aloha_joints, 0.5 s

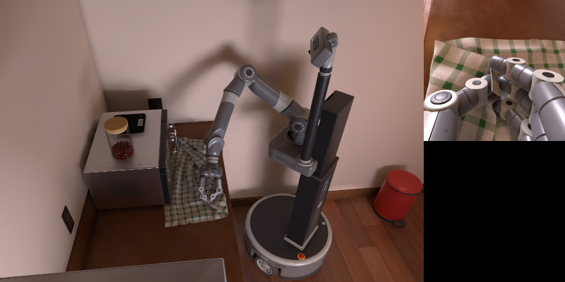R joints -14 53 62 111 -21 18 20, 204 612 956, -36 61 -71, 74 64 18, 0, tips 0 -8 175, 30 2 177, 0 13 180, -30 0 177. Torso joints 754. Camera -479 1373 2166, 50 -58 -64, -77 -64 -1
[-0.244, 0.927, 1.085, 1.941, -0.375, 0.310, 0.342, 0.00, 0.000, -0.008, 0.175, 0.030, 0.002, 0.177, 0.000, 0.013, 0.180, -0.030, 0.000, 0.177, 0.754]

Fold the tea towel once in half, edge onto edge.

[-0.243, 0.925, 1.084, 1.952, -0.372, 0.300, 0.346, 0.00, 0.000, 0.000, 0.172, 0.030, 0.001, 0.176, 0.000, 0.001, 0.176, -0.030, -0.002, 0.176, 0.754]
